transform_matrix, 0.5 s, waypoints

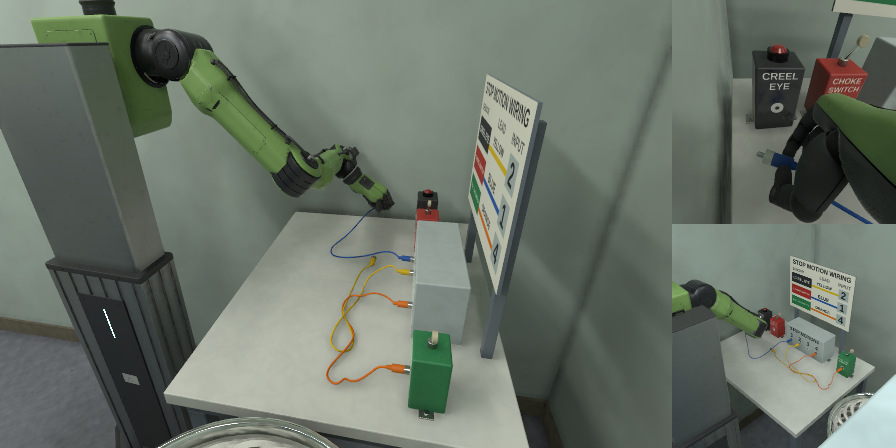R 394 -561 920, 38 -19 -90, -43 -90 1, 2, tips 18 34 106, 18 58 108, 6 43 66, -10 42 58. Base. Camera -676 -713 1406, 86 25 -45, 26 -96 -2
matrix: 0.815 -0.433 0.385 0.394 -0.388 -0.901 -0.192 -0.561 0.430 0.008 -0.903 0.920; gripper: 0.002; thumb: 0.018 0.034 0.106; index: 0.018 0.058 0.108; middle: 0.006 0.043 0.066; ring: -0.010 0.042 0.058
base: 0.000 0.000 0.000

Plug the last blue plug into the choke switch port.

matrix: 0.816 -0.432 0.385 0.394 -0.390 -0.902 -0.186 -0.560 0.427 0.002 -0.904 0.964; gripper: 0.000; thumb: 0.018 0.036 0.105; index: 0.019 0.054 0.106; ring: -0.010 0.042 0.059
